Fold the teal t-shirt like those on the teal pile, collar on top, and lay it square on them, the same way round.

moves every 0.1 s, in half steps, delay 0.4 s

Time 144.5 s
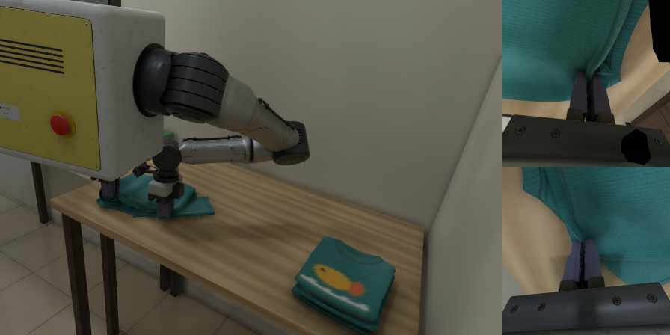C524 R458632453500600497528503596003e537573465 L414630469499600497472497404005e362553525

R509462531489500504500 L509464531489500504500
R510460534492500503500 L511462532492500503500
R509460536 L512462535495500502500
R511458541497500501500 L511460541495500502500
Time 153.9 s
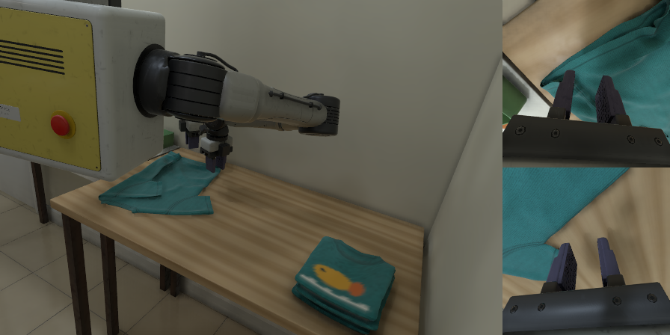C524 R487616504502600507572494569030e553551459 L459618555503599510546508411030e388537525

R502508454496520503500 L539502483499468497500
R500508458496520503500 L539504483497470496500
R500508462497518501500 L537506483496472498500
R500510464497516501500 L536506484498472499500
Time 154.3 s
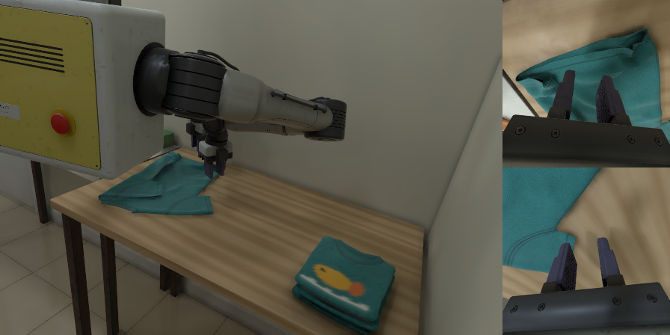C524 R486617493502600505582496557030e556552454 L467618552502600509566506425030e395538523

R501510465497516501500e510506485 L538504485498472499500
R502510468499516502500 L537504487498474499500
R502510472499516502500 L536506486498476499500e536506482
R499510475497514501500 L533506487499478497500
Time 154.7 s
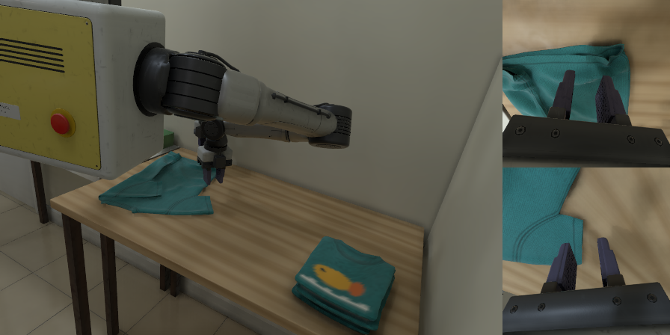C524 R486618484501600503589498545030e558554450 L475619548501600507581503441030e403541520

R500508478497514501500 L530504488499480497500
R500508482497512501500 L527504491498482499500
R501508485499510502500 L525504490498484499500
R501506489 L516502494
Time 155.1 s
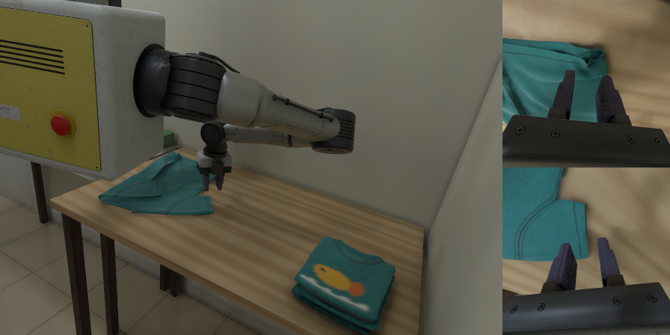C524 R487621477500600502594499534030e560556446 L482620545500600506591502458030e410543516

R500502496500502500500
L499500502
hold
R500500500 L500502500
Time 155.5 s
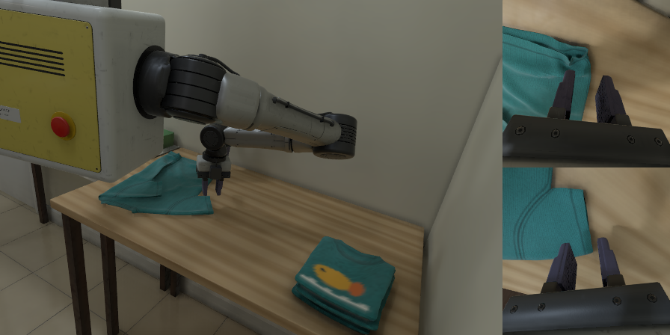C524 R486622473499600500597500526030e561558444 L488621543501600505596501470030e416545513

R500506500 L500508500
R500512500 L499516502
R498518499 L499522502500498500500
R498522499500502500500 L500526500
